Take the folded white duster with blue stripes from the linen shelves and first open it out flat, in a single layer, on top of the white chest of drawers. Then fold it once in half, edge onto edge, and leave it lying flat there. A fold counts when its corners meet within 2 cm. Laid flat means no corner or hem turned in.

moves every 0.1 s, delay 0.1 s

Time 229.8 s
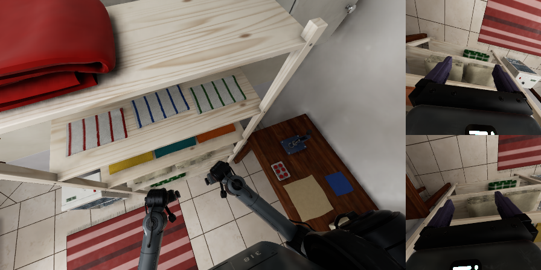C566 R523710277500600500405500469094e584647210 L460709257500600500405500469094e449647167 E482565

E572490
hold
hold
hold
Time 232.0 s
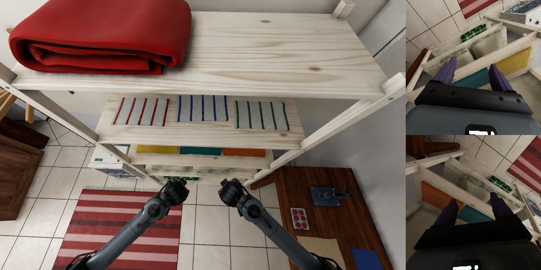C563 R533691279513596526425526440075e594645205 L471691279487596526424474559075e410645205 E500563

R497484510505484495500 L504484510505516505500
R498484510505484495497 L504484510505516505497
R497484509505484495500 L503484510505516505500
R498484509505484495497 L504484510505516505497
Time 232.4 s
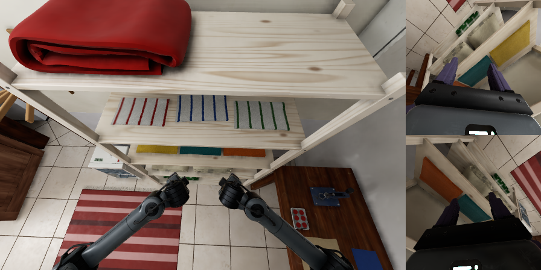C563 R532684283512592536444537426069e599643211 L472684284487592536443463573069e406643212 E500563

R498484509505484495500 L504484510505516505500
R498484509505484495497 L504484509505516505497
R497484509505484495500 L503484509505516505500
R497485508504483495497 L503485509504517505497
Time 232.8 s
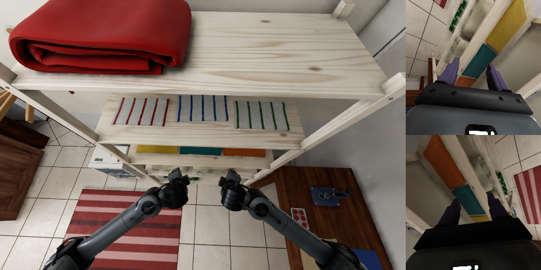C563 R531677287509588546467546418063e603640216 L474677288491588546465454582063e403641217 E500563

R497485507504483496500 L503485508504516505500
R498483507505485496497 L504483507505516504497
R498477510506487496500 L503477510506513504500
R497470511506490497500 L503470512506509503500
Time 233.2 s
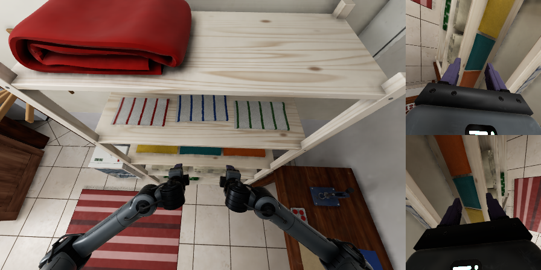C563 R530670290502584554491554416057e605638218 L475670291497584554490446584057e400639219 E500563

R498460512506495498500 L503460513506505501500
R499453515507499499495 L502453515506502500495
R499455524 L501455523
R500465533499501500500 L500465533499499500500
